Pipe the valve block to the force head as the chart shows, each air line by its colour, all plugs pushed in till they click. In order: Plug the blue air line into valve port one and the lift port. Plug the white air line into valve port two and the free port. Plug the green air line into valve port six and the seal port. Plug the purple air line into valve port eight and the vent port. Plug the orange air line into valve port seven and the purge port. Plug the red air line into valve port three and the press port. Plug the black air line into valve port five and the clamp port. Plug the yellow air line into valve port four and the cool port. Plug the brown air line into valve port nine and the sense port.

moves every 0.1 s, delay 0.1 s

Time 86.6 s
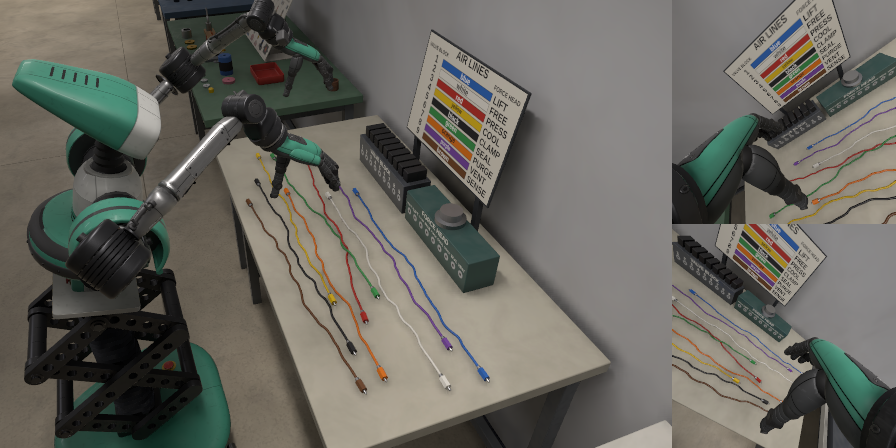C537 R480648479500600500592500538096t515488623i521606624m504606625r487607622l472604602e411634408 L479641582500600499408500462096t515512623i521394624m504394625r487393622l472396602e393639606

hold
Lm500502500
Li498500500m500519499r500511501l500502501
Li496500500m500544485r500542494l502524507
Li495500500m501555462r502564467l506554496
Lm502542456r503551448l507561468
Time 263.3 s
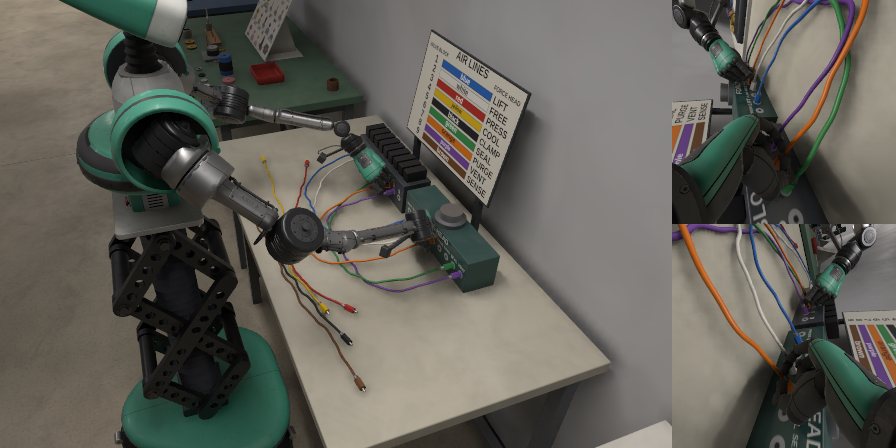C537 R558730536551583523465495594000t519536606i521555609m507545563r489543556l478541551e477666461 L532733603551583525466493594000t518465606i520446609m507455563r490457556l478459551e421669617

Rt499507497i499493496m500501499r500501499 Lt500495498i500506497
Rt499504498i499495497
Ri499495497m500500501r500500501 Li500506496
Rt500505498l500500501 Lt501495498i501506497l501500501
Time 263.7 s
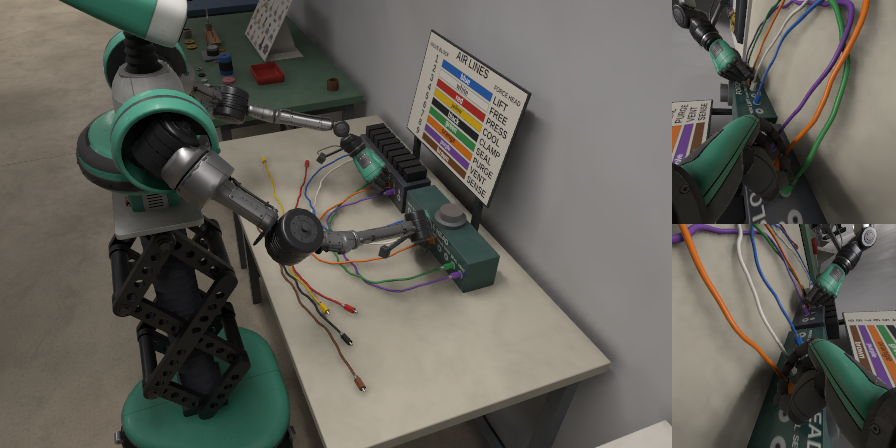C537 R558730536551583524465495594000t518535607i519555609m507545563r490543556l478541551e477667461 L531733603551583525466493594000t517465607i519446609m507455563r490457556l478459551e421669617

Rr500499501 Lt501494497i501506496
Lt501493497i501507496l501500500
Li501508495
Lt502492496i502509495
R499499499 Lt502491495i502510494
Lt502490495
hold
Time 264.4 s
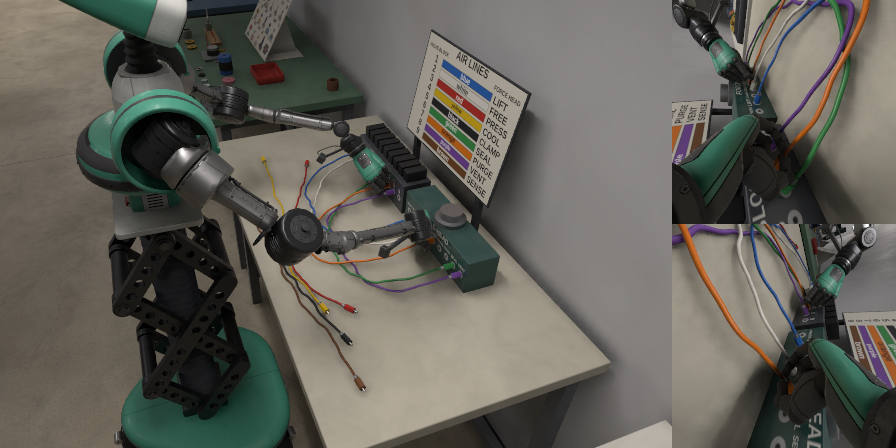C537 R558730536551583524465495593000t518535607i519556609m507545564r490542557l478541552e476667460 L531733603551583524466493594000t517465607i522447609m507455563r490457556l479459551e421669617

hold
R499498499t500504498i501496497m500499502r500500501l501499501 Lt501491496i497507495
Rt500500499i500501498m500499505r500500503l501498503 L499498500t501497498i497501497m500501505r500502504l500500503
R499498500t500495499i499507498m500498508r500500504l501498506 L500497500t500504500i496491499m499500506r500504505l501502507
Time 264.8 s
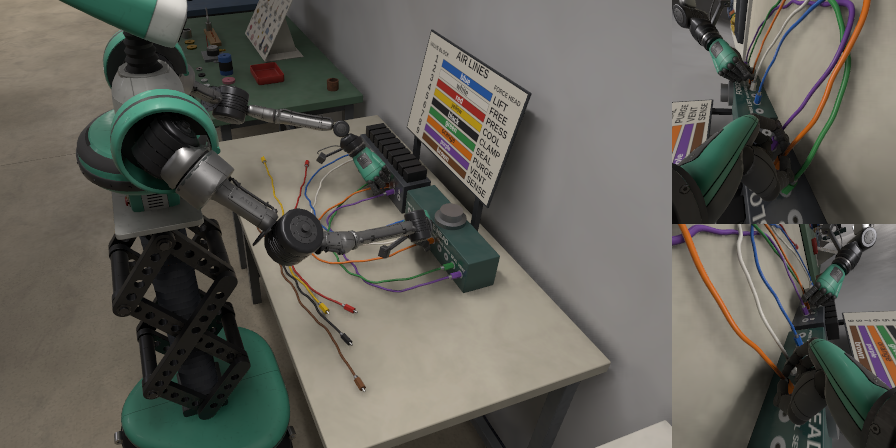C537 R558730536551583524465495593000t518535607i519556609m507544565r490542558l478541552e476666460 L531733603550583524466493594000t517465607i520447609m507455563r490457556l479459551e421669617

R499497500t500493501i499509499m500499508r500499505e502497496 L500496500t501507501i498489499m499502508r500502505
R499496500i499508500m500499504r500500504 L498493499t501508501i498489499m500500507l500501503
R498495499t500497500m499500502r500500502l500500502 L495489498499499500500t500504500i498491500r500500502l500500502
R495491497500501499500i500501500m499501501r500500502l500500502 L484486495498495498500i499496500m500500502r500500502l500500502
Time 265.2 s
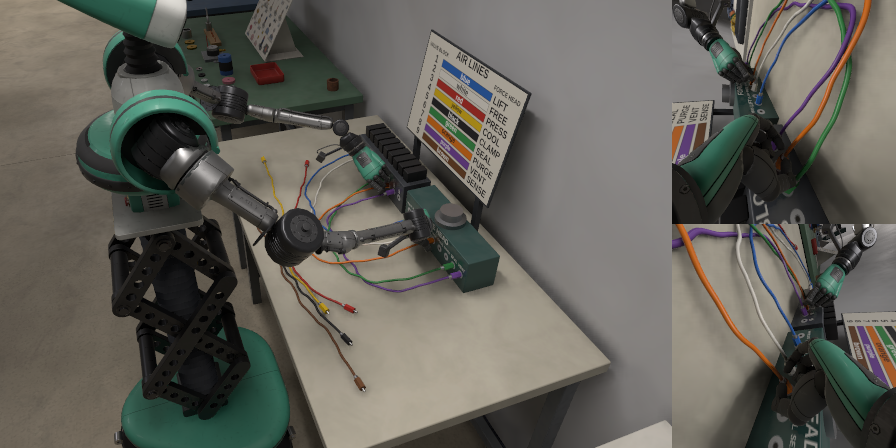C537 R557729536551583524465495593010t518529607i518565608m507543573r490542563l479539558e477666458 L531731603551583524466493594011t518472607i518435607m506457573r490460562l479460557e419669619

R489487495499503498500 L471486494496491496500t500499499i500500501m500500501r500500502
R478485490498507496500m500501501r500499501 L464490500496487495500r500500502
R469487485497511494500r500499501 L465494511498484496500i500502500r500500502
R466493478498513494500 L468498520500482497500r500500502
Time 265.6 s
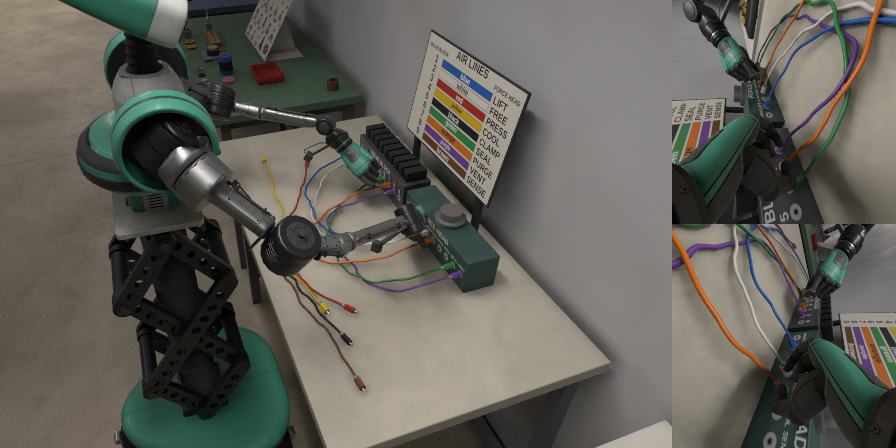C537 R551724533556581518472498596011t518529606i518565608m506543574r490541565l478539560e473663443 L519726603551581529452499588011t518471606i517434608m506457574r490460565l479461559e403671627

R468499475500515496500r500499501 L472501525500481497500
R470503473500515497500 L473503528501481498500
R471503472500515497500 L473504529501482499500
R472503471500516496500 L473503529502482499500
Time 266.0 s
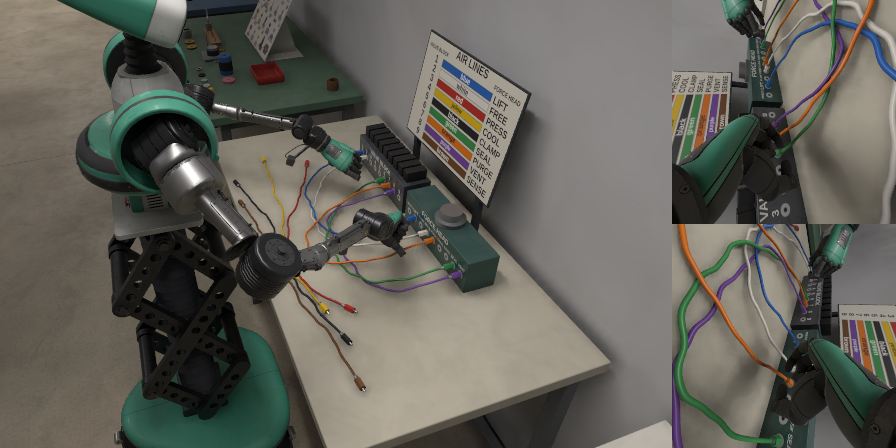C537 R538723521563577505492500600011t518529606i518565608m506544574r490540566l478539560e463661428 L507726614544579542431500572011t518471606i517435608m507456574r490460566l479461559e388674629

R472503470500516496500 L473503529502481499500
R473503470500516496500 L473503529502481499500
R473504469499516497500 L473504529502481499500
R473505469499516498500 L473504529502481499500
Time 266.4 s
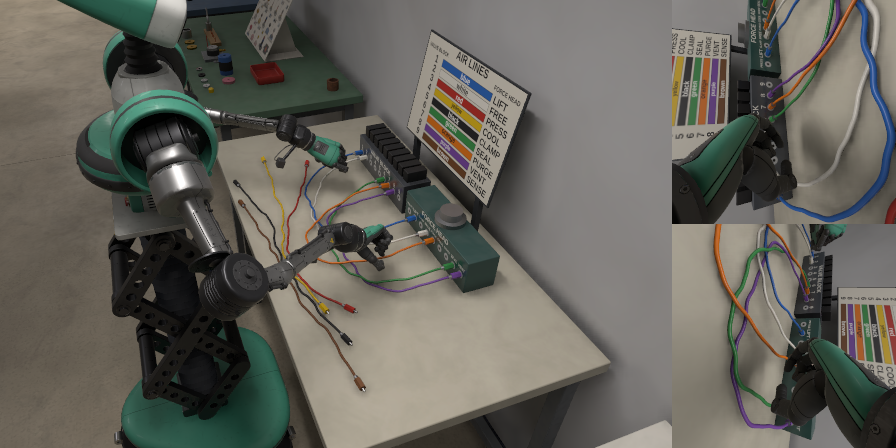C537 R526725509566574492514499599011t518529606i518565608m506544574r490540566l478539560e448664419 L495727626533577554414500551011t518471606i517435608m507456574r490460566l479461559e376677626

R473505469499516499500e463505488 L473504529501481500500
R474505470500516502500 L474505528500481501500
R474506471501516505500 L474506528498481502500
R477507474502515507500 L475507527495482502500
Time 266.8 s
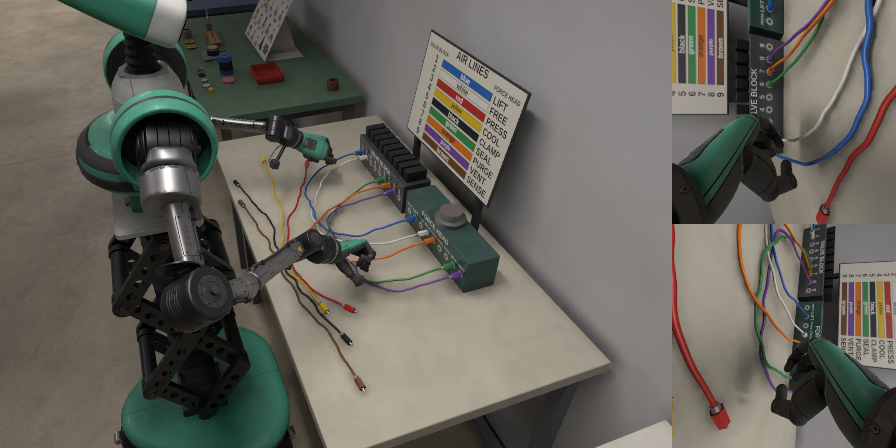C537 R515726496562576478535499594011t518529606i518565608m506544574r490540566l478539560e435663413 L483729638517577561404501527011t518471606i517435608m507456574r490460566l479461559e368679623

R480508476503513509500 L476507526493483502500
R483507479504511509500 L478507524492485502500
R486505483503509508500 L481506521492487501500e492495503
R489504488503507506500 L485505516493490500500
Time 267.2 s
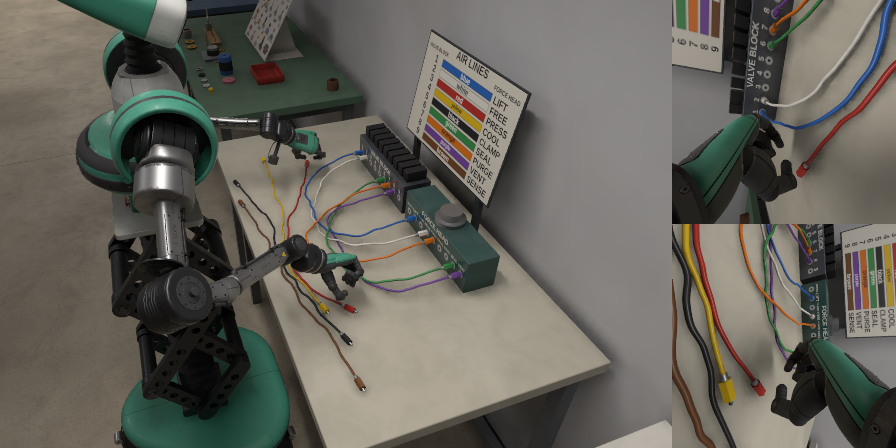C537 R506730486548584473550499586011t518529606i518565608m506544574r490540566l478539560e430658410 L472732649502583555400500504011t518471606i517435608m507456574r490460566l479461559e363678622

R493503492502504504500 L490504511495493500500
R496502495501502502500 L495502505
R499500498500501501500 L499500502499499501500
hold
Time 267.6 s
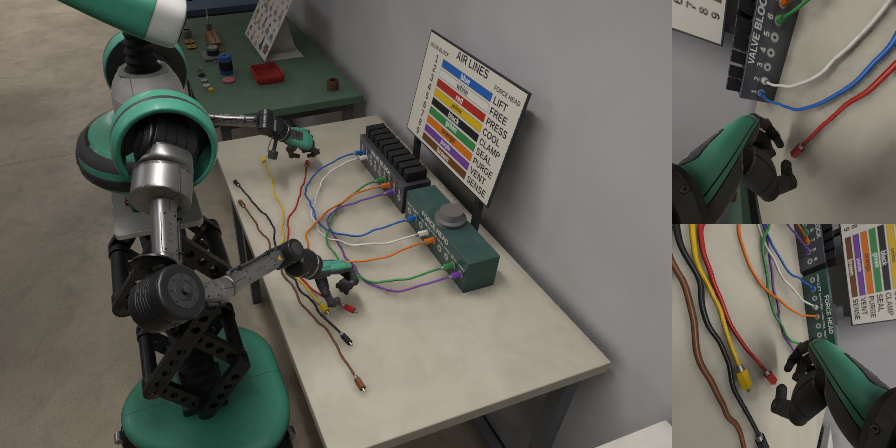C537 R503731483542587473555499584011t518529606i518565608m506544574r490540566l478539560e429657408 L468733652498586550400501495011t518471606i517435608m507456574r490460566l479461559e362677623

L500500500
hold
hold
hold
hold
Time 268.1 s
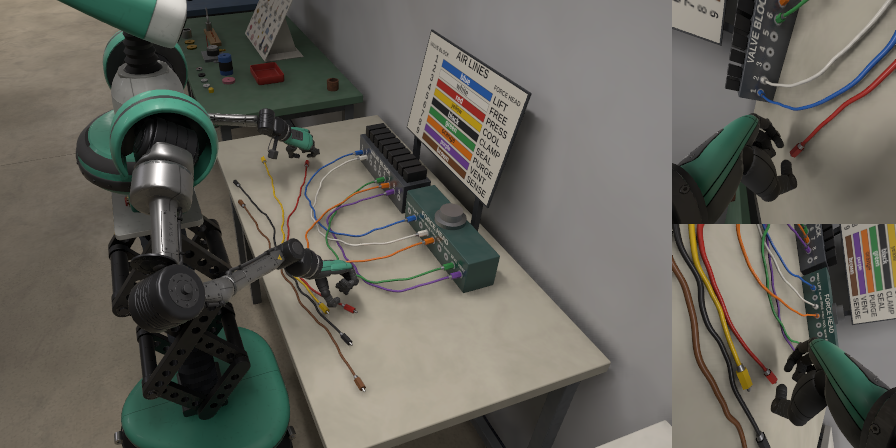C537 R503731483542587473555500584011t518529606i518565608m506544574r490540566l478539560e429657408 L468733652497587550400500495011t518471606i517435608m507456574r490460566l479461559e362677623

hold
R501501500
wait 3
Re494504501
Re482514506
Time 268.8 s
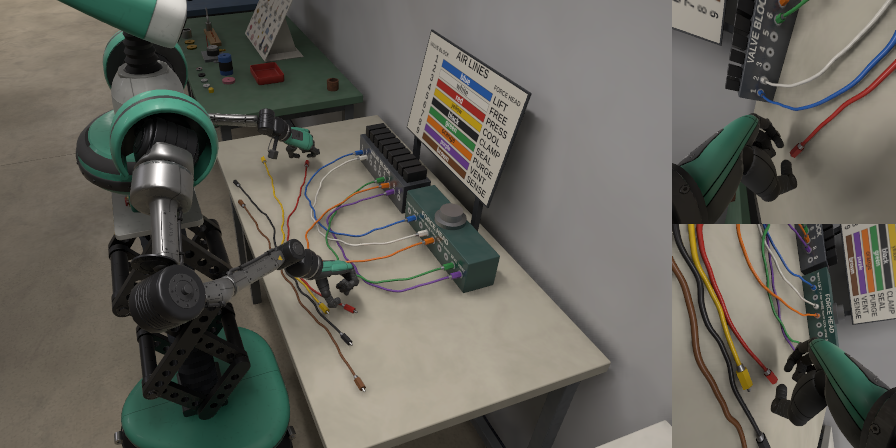C537 R503731483542587473555500584011t518529606i518565608m506544574r490540566l478539560e428657409 L468733652497587550400500495011t518471606i517435608m507456574r490460566l479461559e362677623

R499500500e473522511
Re469525514
R499500500e470525517
Re470524520
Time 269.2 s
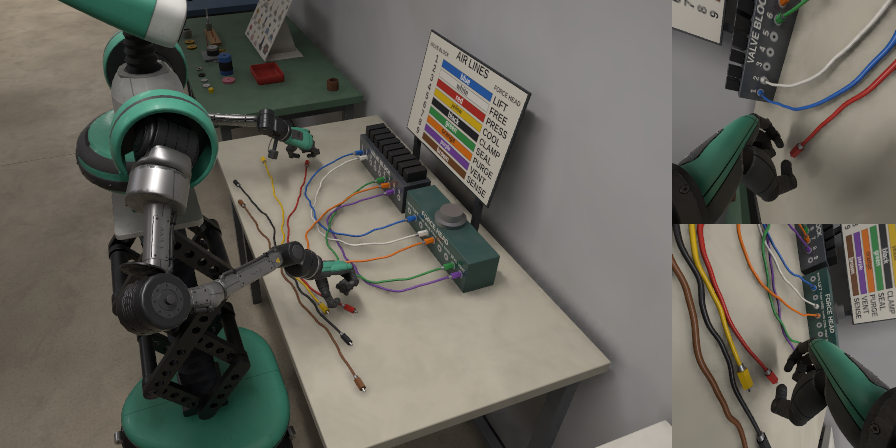C537 R503731483542587473555500584011t518529606i518565608m506544574r490540566l478539560e419664412 L468733652497587550400500495011t518471606i517435608m507456574r490460566l479461559e362677623

R499500500500500501500e471524524
Re472523527
Re474522529
R500500501e478519528
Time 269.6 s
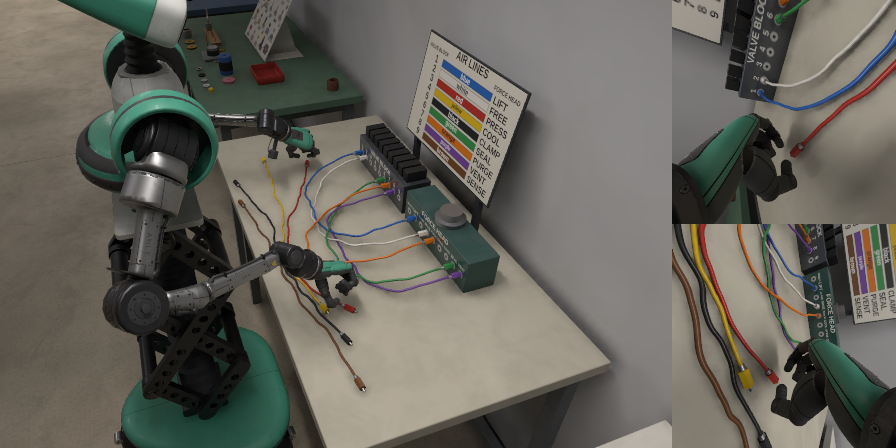C537 R503731483541587473555500583011t518529606i518565608m506544574r490540566l478539560e405676425 L468733652497587550400500495011t518471606i517435608m507456574r490460566l479461559e362677623

Re487511517
hold
hold
R501503501498500497500t500502500i500498500 L501501499503501500500t500499500i500501500
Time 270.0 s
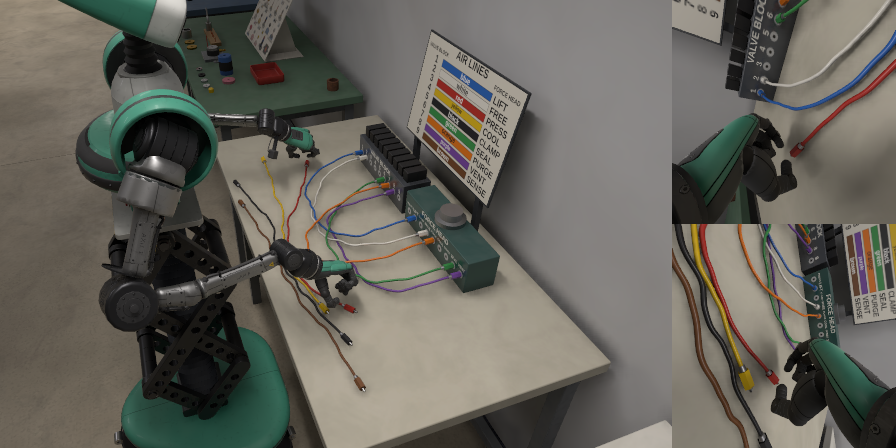C537 R503731483542587473555500583011t518529606i518565608m506544574r490540566l478539560e401679429 L468733652497587550400500495011t518471606i517435608m507456574r490460566l479461559e362677623

R501505503496499494500i500498499 L503503498505502500500t500498500i500502499r500500499
R501508505495499492500t500505498i500496498m500500498r500500498l500500498 L504506496508503500500t500499500i500501500r499500500
R501511506494499490500t500500499i500499500m500500499r500499500l501500500 L504508495510503500500t500498499i500503499r500500499
R502513505494499491500t500502499i500497499m500500499r500500499l501500499 L504509495510503499500t500501500i500500501r500500501
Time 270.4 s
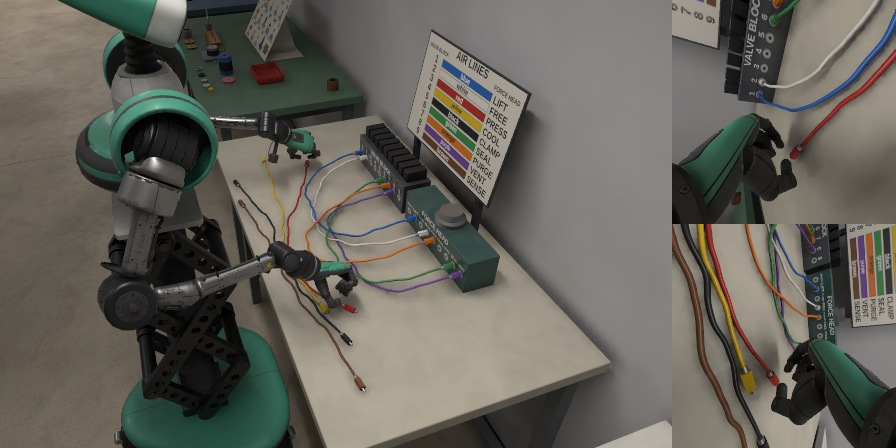C537 R504733484549581468555500584006t518532605i518563607m506544573r490540565l478539559e397682434 L470735651499582557400500498009t518470606i518436607m507456574r490460566l479461559e363680620

R502512504495499493500t500499501i500500501m500500501r500500501l500500501 L504509495509504499500
R503510505497500496500t500501501i500498500 L503510497507503500500t500501501i500499500
R503509507499500498500t500499501i500501501 L502512498504502500500
R503508506 L501512499
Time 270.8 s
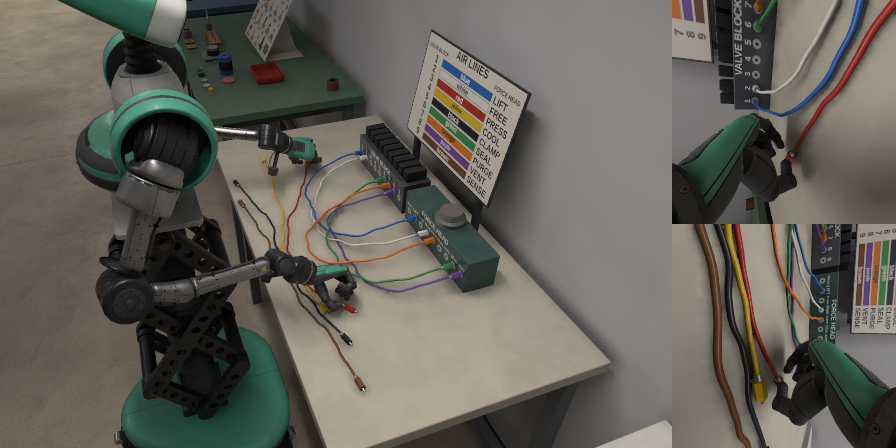C537 R505738486556575464554500584006t518532606i518562607m506543574r490540566l478539560e395685441 L471739650502575566400500503009t518470606i518436608m507456574r490460566l479461559e364683617

R502508503 L501511499501500500500
R500505501
L500502500
hold
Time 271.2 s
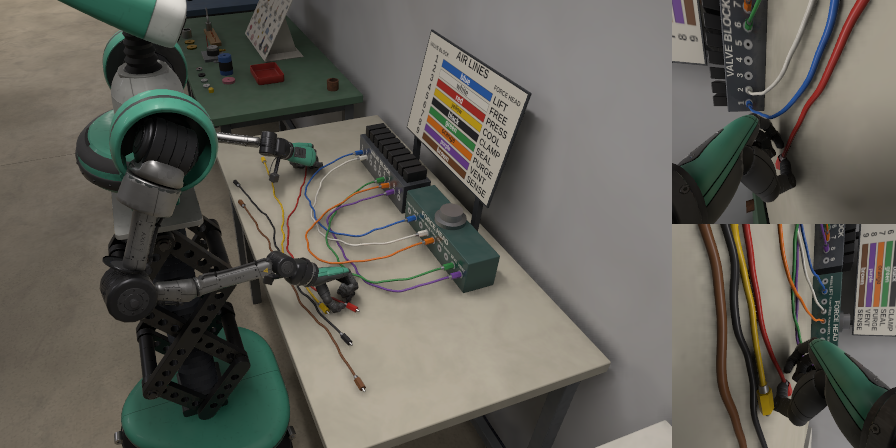C537 R506740488557574464554499584007t517531606i518563607m506543574r490540566l478539560e396685442 L471742650502574567400500503009t517470606i518436607m507456574r490460566l479461559e365684615

hold
hold
R500501498t500499501i499501501 Lt501495500i501504500
R501499496t500502501i500498501 L499500500
Rt500505501i500496501 Li500504500
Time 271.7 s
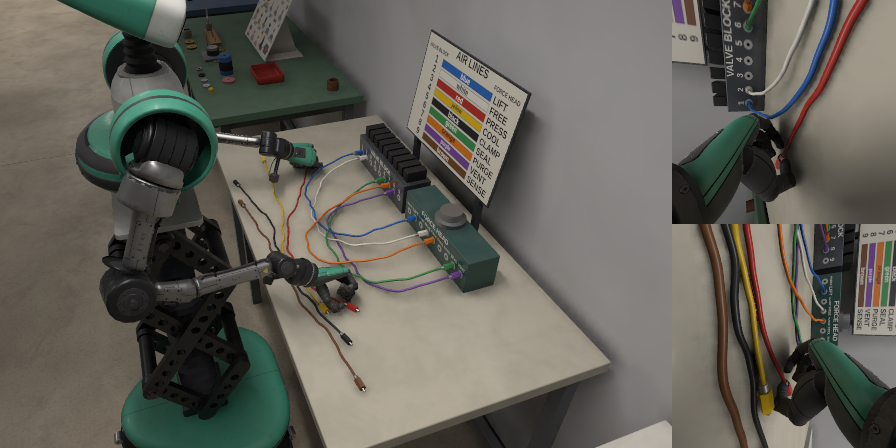C537 R506740487556574464554500584007t517531607i518563608m506543574r490540566l478539560e396685441 L471742650502574567400500503004t517466606i518438607m507456574r490460566l479461559e365684615

R501501498t500505500i500495500 Li500504500
Ri501495500 Li500504501
Ri501495500 Li500504501
Ri500495500 Lt500498500i501505500
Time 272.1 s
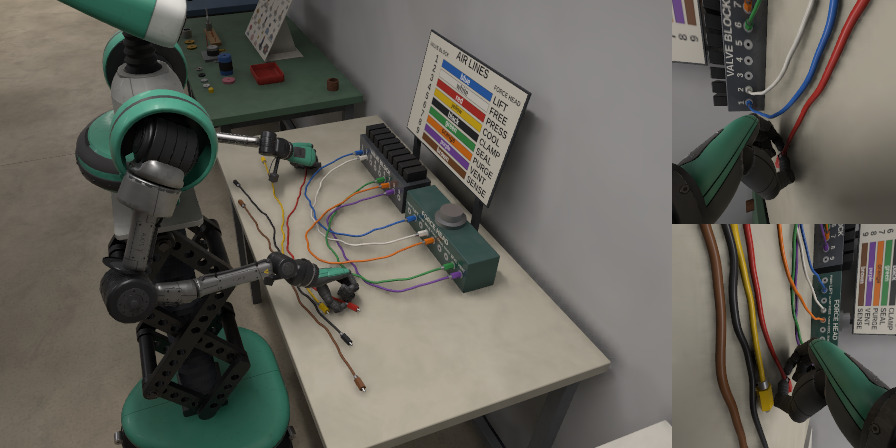C537 R507740487557574464554499584000t517536607i519558608m506543574r490540566l478539560e396685441 L471742650502574567400500503000t518465606i518442608m507456574r490460566l479461559e365684615

Rt500498499i500499499 L500501501t500497500i500501500
Rt501502497i501497497m500500499r500500498l501500499 Lt500500499i500501499r500500499
Rt501506496i501495496m500500497r500500497l501500497 Lt501496498i501505498m500500498r500500498l500500499
Rt501507496i501494497 Lt501493496i502508496m500500497r500500497l500500497
